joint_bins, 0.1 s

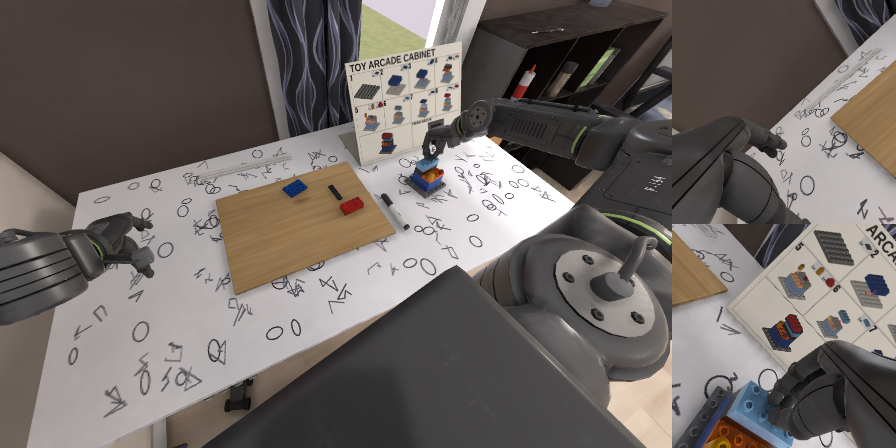R joints 94 92 -113 82 100 -34 -12, 448 -588 808, 1 -1 -100, 100 -5 1, 0, tips 11 34 104, 19 44 104, 5 46 104, -8 33 55, -18 33 50. L joints 109 50 -116 133 42 -65 89, 475 124 905, 17 -3 -98, -97 17 -18, 81, tips 12 8 104, 20 -86 105, 5 -87 105, -9 -34 55, -18 -33 50. Torso joints 625. Base. Head -33 55. Camera 109 -36 1285, 49 -32 -81, -55 -84 0

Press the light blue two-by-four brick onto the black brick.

128 129 129 129 127 127 128 45 128 128 128 127 129 128 128 129 129 128 128 128 128 128 128 128 128 128 128 128 128 128 255 128 128 128 128 128 128 128 128 128 128 128 128 128 128 128 128 128 128 128 128 128
